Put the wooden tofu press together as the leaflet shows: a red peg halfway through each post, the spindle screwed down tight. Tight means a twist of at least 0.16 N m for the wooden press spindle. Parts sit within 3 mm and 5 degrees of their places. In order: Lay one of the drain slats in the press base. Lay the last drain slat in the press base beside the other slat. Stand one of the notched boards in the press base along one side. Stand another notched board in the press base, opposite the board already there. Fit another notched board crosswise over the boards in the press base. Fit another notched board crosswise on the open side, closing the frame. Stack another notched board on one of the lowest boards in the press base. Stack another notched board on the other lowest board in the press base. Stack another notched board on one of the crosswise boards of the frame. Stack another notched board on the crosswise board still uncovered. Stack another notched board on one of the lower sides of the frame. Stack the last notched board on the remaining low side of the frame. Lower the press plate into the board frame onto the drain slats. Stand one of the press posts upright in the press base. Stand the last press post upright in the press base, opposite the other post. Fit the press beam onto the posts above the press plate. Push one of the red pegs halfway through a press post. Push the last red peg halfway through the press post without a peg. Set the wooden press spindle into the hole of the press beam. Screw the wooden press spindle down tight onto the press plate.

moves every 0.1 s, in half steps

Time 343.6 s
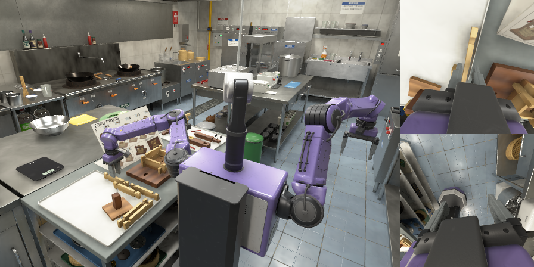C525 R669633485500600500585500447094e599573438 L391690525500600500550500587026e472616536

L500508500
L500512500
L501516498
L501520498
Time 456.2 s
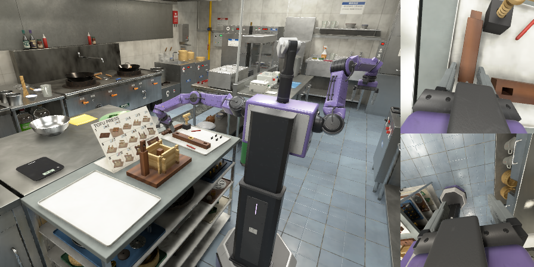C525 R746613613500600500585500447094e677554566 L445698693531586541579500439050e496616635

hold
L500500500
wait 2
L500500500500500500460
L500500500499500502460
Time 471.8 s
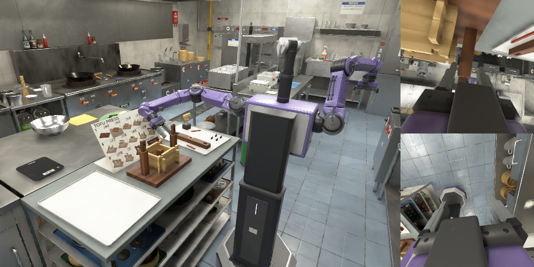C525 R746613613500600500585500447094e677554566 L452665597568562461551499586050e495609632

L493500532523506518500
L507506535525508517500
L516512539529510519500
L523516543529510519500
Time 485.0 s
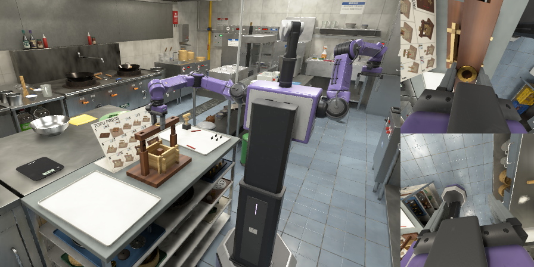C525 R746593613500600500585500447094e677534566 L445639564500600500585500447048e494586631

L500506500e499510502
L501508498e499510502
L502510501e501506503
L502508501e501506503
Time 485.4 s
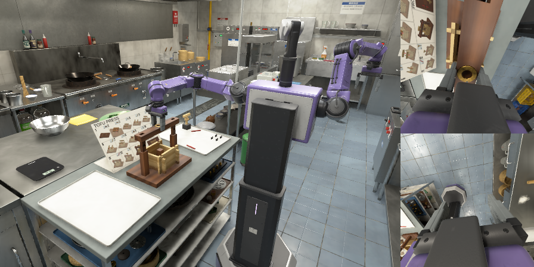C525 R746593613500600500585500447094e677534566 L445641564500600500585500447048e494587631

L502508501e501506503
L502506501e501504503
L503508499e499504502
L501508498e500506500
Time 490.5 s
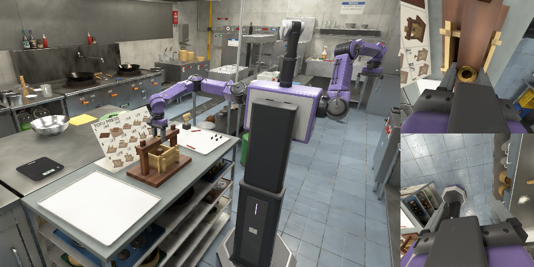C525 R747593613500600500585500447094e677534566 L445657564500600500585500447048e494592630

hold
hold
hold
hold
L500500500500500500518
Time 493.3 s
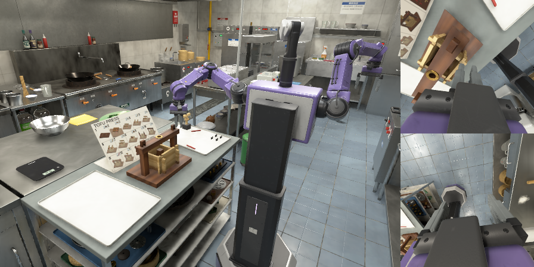C525 R746593613500600500585500447094e676534566 L472644582499600500600501497017e517575651

L554544588501460498500
L547550594501460498500
L542558594501460498500
L542562590500460500500e579488523
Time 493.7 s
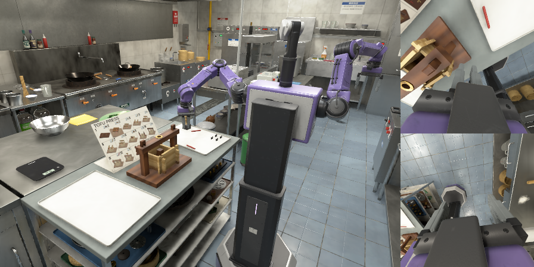C525 R746593613500600500585500447094e676534566 L481652598500600500597500522017e532571658

L539566582500460500500e566494518
L535570576500460500500
L533578566501460498500
L529586558501460498500
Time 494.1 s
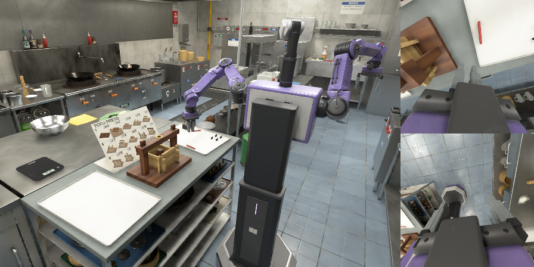C525 R747593613500600500585500447094e677534566 L487665611500600500589501546017e542571661

L529590549502462501500
L526590541502464501500e489516504
L522586535500470500500
L518580529500474500500
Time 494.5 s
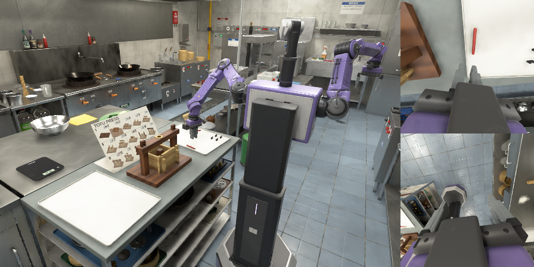C525 R746593613500600500585500447094e677534566 L491681619500600500577500564017e541573661

L515572522500480500500
L511562515502484501500
L507548509502490501500
L504536506500492500500
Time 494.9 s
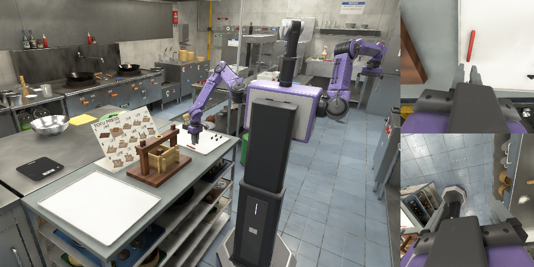C525 R746593613500600500585500447094e677534566 L493692622500600500570500572017e536577661

L500524504
L499516502
hold
hold
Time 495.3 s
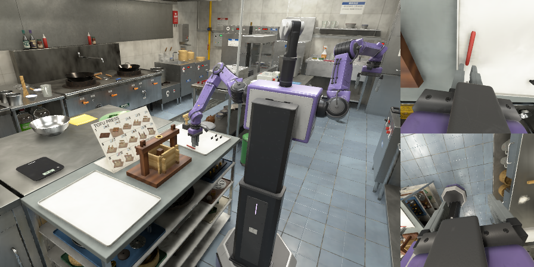C525 R746593613500600500585500447094e677534566 L493696623500600500568500573017e534578661

L500500500
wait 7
L500502500
L499504502
L497510501
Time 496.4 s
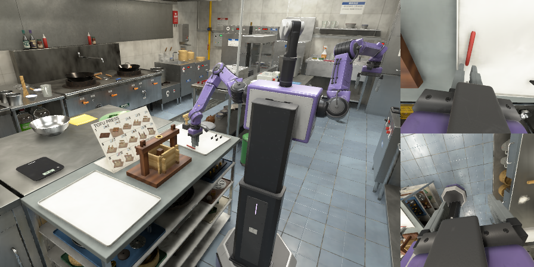C525 R746593613500600500585500447094e677534566 L493697623500600500568500573017e534579661

L497514501
L497516501
L500516500
L500516500
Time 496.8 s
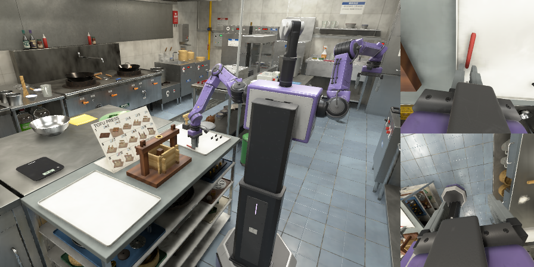C525 R746593613500600500585500447094e677534566 L493699623500600500568500573017e532580661

L500516500
L500514500
L501510498
L499508497
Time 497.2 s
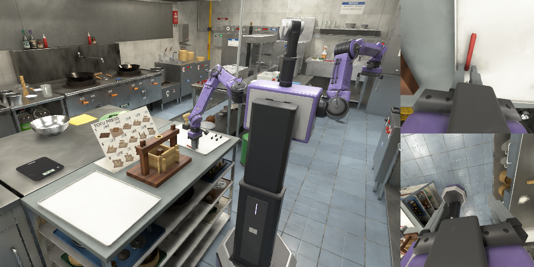C525 R746593613500600500585500447094e677534566 L493702623500600500568500573017e531582661

hold
hold
hold
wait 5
L500500500500500500491
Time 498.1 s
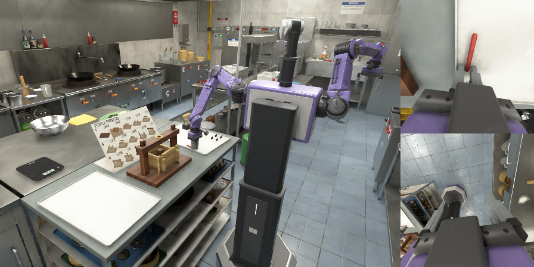C525 R746593613500600500585500447094e677534566 L493703623500600500568500573017e530582660

hold
hold
hold
hold
L500500500500500500497
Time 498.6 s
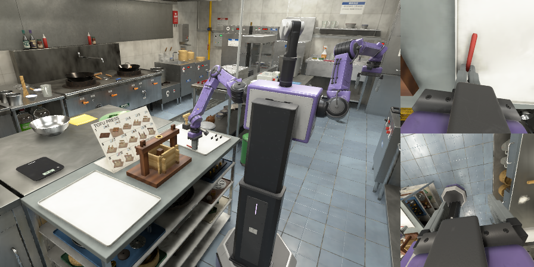C525 R746593613500600500585500447094e677534566 L493703623500600500568500573009e530582660

L500500500500500500506
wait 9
L499496502
L499490502
L499482502
L500472500
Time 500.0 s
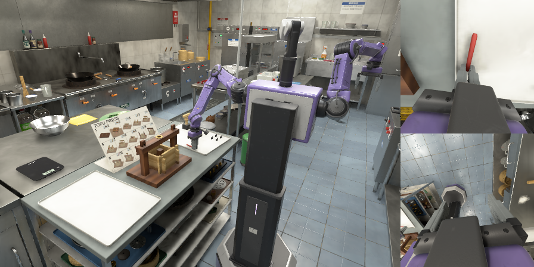C525 R746593613500600500585500447094e677534566 L493701624500600500568500573009e531581661

L501456498
L500440496e533470503
L495424491500498500500e540462502
L491410485e542458498
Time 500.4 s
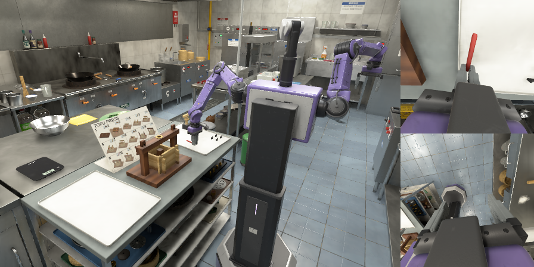C525 R746593613500600500585500447094e676533566 L492692623499600500568500573009e537576661

L486398481500496500500e542454494
L486390477e542456494
L483384469501496498500e536460492
L482382462501496498500
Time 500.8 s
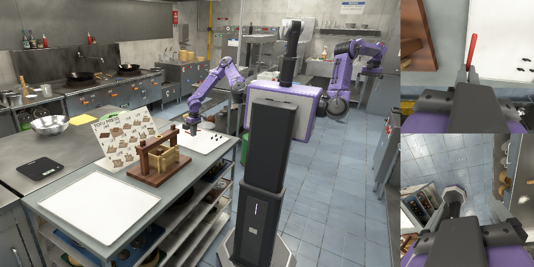C525 R746593613500600500585500447094e676533566 L490673619499600500566500575009e544568660

L479386452500494500500
L477392442
L474400434498494499500e484488491
L471408426499494497500e465494491
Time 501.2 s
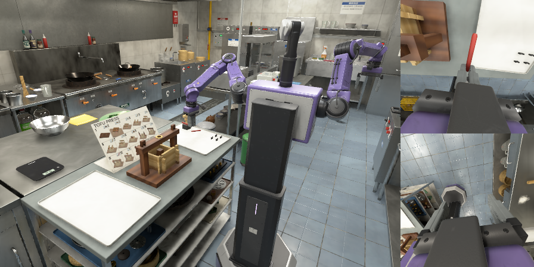C525 R747593613500600500585500447094e677534566 L486653610499600501564500577009e546563658

L467420419498494499500e446498488
L467434410500494500500e427500482
L464452400500494500500e411506475
L466468392500494500500e399514466
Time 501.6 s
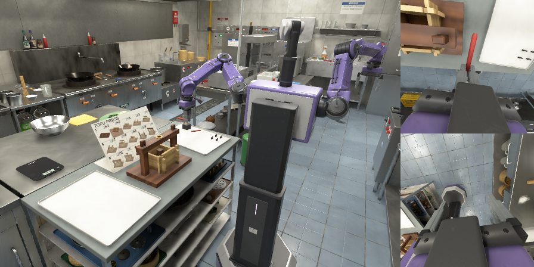C525 R746593613500600500585500447094e677533566 L481641595500600501561499579009e534563655

L464486385498494499500e390522457
L466498381497494501500e387532449
L464510380497494501500
L461516383e388564437
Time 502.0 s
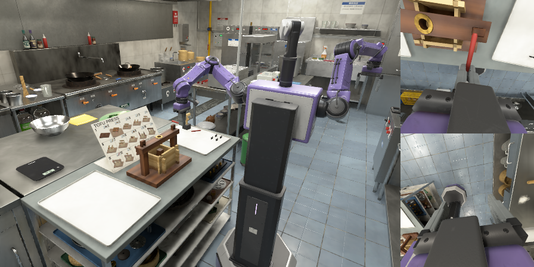C525 R746593613499600500585501447094e677534566 L475639575500600501558499581009e514567646

L456520385497496501500e390594431
L453520386497496501500e399618426
L450522387499494502500e409626413
L449524389e424618402
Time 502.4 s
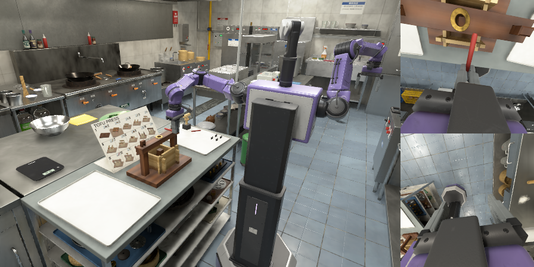C525 R746593613499600500585501447094e677534566 L467643555500600500556500583009e496586633

Re499500502 L451524392499496502500e440596396
L453526397499496502500e453568395
L457524403e466544403
L460524411
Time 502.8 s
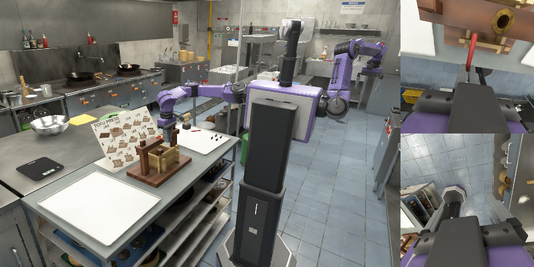C525 R746593613500600500585500447094e676533566 L458647537501600500554499584009e487600615

L465524424499498502500
L468522436
L475516452
L481512464
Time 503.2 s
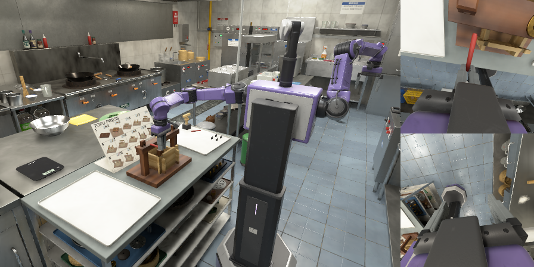C525 R746593613500600500585500447094e677534566 L453651525501600500553499585009e485603602

L486506477
L491504485
L494502493
hold
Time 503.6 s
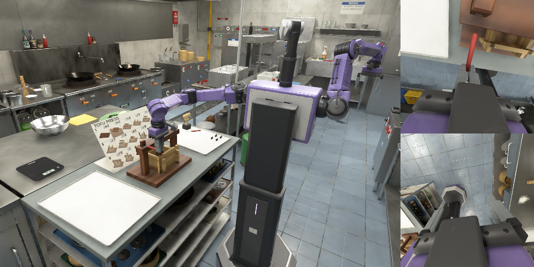C525 R746593613500600500585500447094e676534566 L451652522500600500553500585009e484604599

hold
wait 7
L497500501
L495500502
L491500505
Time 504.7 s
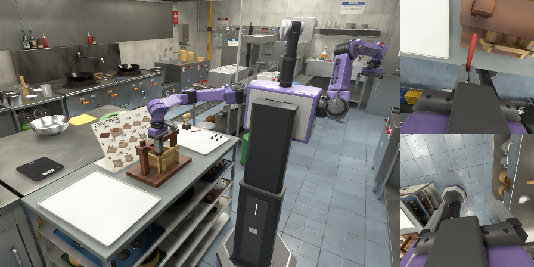C525 R746593613500600500585500447094e676534566 L450652522500600500553500585009e484604598

L491500507
L488500508
L487498510
L487498510
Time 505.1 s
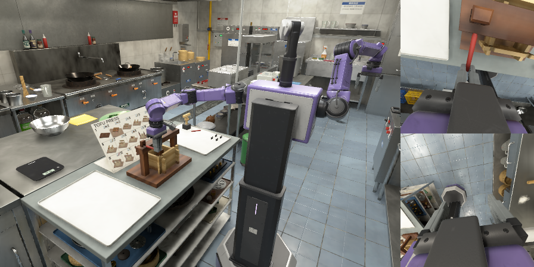C525 R746593613500600500585500447094e676534566 L449652523500600500553500585009e484604599

L490500509
L490500509
L489500506
L489500506
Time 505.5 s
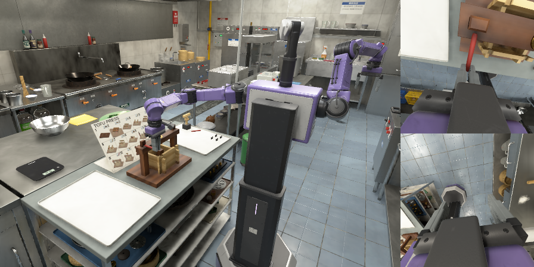C525 R746593613500600500585500447094e676534566 L446652525500600500553500585009e484603600

L489500506
L491500507
L491498507
L493498506
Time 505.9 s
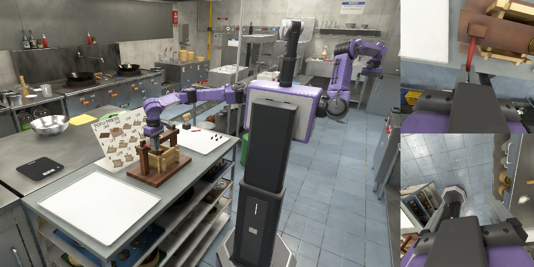C525 R746593613500600500585500447094e676534566 L445652526500600500553500585009e484603600

L494500504
L497500503
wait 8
L500500500
L497500501
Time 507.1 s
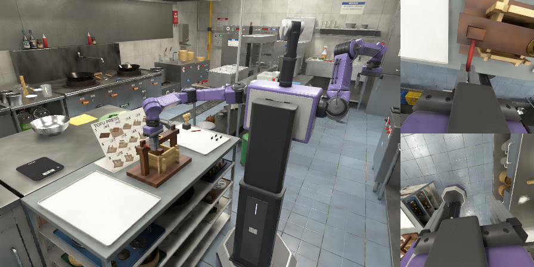C525 R746593613500600500585500447094e676534566 L444652526500600500553500585009e484603600

L495500502
L494500504
L491502505
L491502507
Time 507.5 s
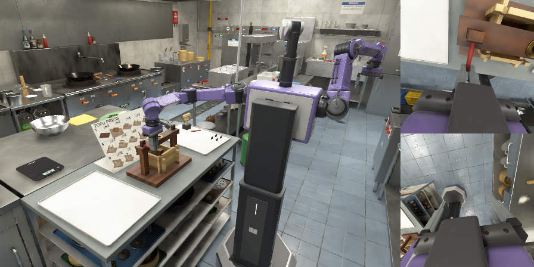C525 R746593613500600500585500447094e676534566 L443652527500600500553500585009e484603600

L489500506e501506498
L487500505
L489500506
L488500508
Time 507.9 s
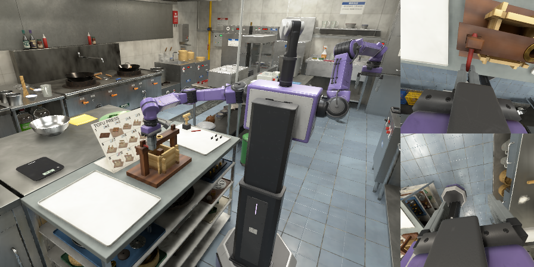C525 R746593613500600500585500447094e676533566 L441652528500600500553500585009e484604600

L487498510
L485498509
L485498509
L486500507
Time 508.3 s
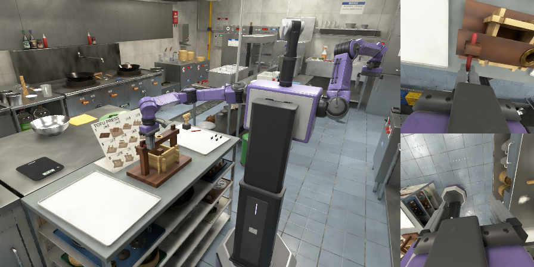C525 R746593613500600500585500447094e676533566 L438652530500600500553500585009e484603600

L488500508
L488502508
L488502508
L489502506
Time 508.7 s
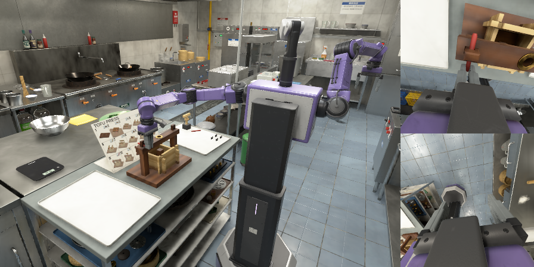C525 R746593613500600500585500447094e676533566 L436652531500600500553500585009e484603600

L492500503
L495498502
hold
hold
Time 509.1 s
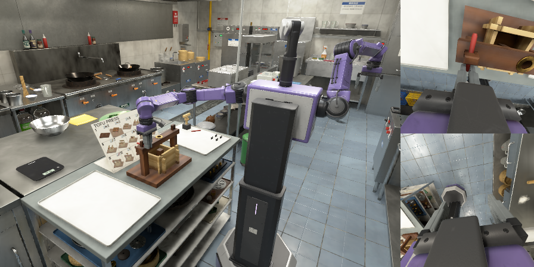C525 R746593613500600500585500447094e676533566 L435652532500600500553500585009e484603599

hold
hold
hold
hold
hold
hold
L503500499
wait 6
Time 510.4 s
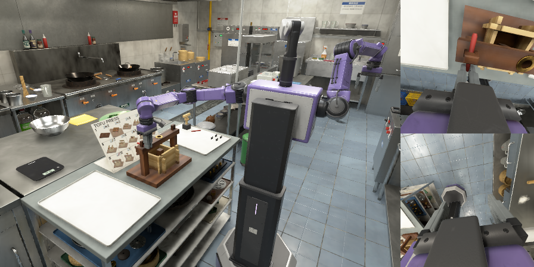C525 R746593613500600500585500447094e676533566 L435652532500600500553500585009e484603600

L500500500500500500514
L500500500500500500509
hold
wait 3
L503496499
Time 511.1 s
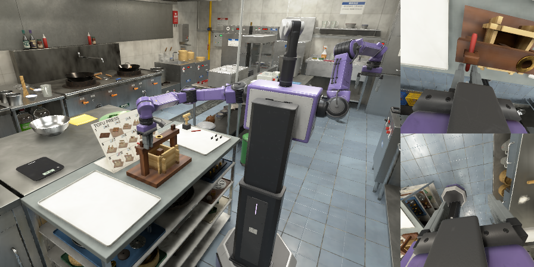C525 R746593613500600500585500447094e676533566 L435652532500600500553500585018e484603600

L506490496
L509482493
L516474494
L524466499500498500500
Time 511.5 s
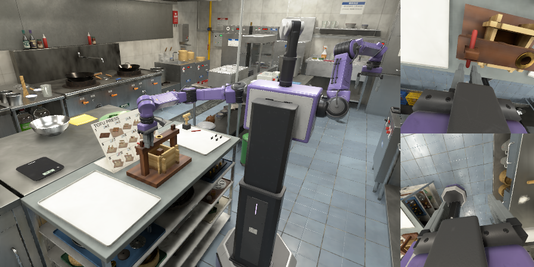C525 R746593613500600500585500447094e676533566 L437649531500600500553500585018e484602600

L535462510500496500500
L545460528500494500500
L555460550500492500500
L564464573500490500500
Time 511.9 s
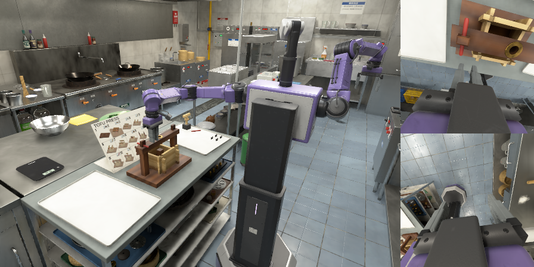C525 R746593613500600500585500447094e676533566 L442643533500600500551500586018e485599607

L569468593500488500500
L574474608501486498500
L572480616501484498500
L569488619502484496500
